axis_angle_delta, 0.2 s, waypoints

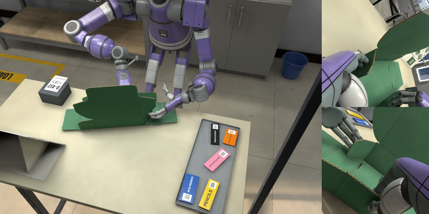R 470 -62 860, 13 6 -99, 90 42 14, 0, tips 15 39 124, 19 52 125, 4 51 124, -12 50 122. L 485 82 898, -23 -97 -4, -89 19 43, 96, tips 15 36 106, 22 -130 107, 4 -131 108, -13 -131 104. Base. Camera 1414 398 1916, -64 -20 -74, -28 96 -2

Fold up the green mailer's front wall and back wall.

right position: 0.0 0.0 0.0; rotation: 0.24 -0.25 -0.94 0.1; thumb: 0.4 3.1 -1.6; index: 0.0 -1.8 -0.9; middle: 0.1 -0.8 -0.5; ring: 0.0 -0.6 -0.2
left position: -0.1 -1.5 0.3; rotation: 0.00 0.00 1.00 0.5; thumb: 0.0 0.0 0.0; index: 0.0 0.1 0.1; middle: 0.0 0.3 0.1; ring: 0.0 0.1 0.0
base: 0.0 0.0 0.0
